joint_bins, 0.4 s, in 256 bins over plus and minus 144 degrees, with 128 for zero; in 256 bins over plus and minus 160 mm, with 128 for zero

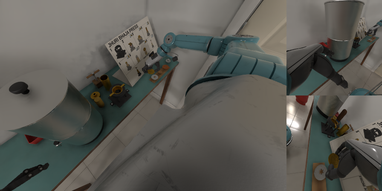R joints 1 76 -6 89 110 -56 -67, 413 -462 75, 0 0 -100, 60 80 0, 27, tips 17 18 107, 16 76 108, 6 44 68. L joints -24 56 15 137 86 -51 16, 313 205 152, -22 -63 -75, -94 33 0, 96, tips 15 12 123, 21 -106 124, 4 -106 125. Torso joints 270. Base. Camera 128 -52 570, 35 -40 -85, -76 -65 0

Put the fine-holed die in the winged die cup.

143 122 119 136 118 122 138 32 128 128 128 128 128 128 128 128 128 128 128 128 128 128 128 128 255 128 128 128 128 128 128 128 128 128 128 128 128 128
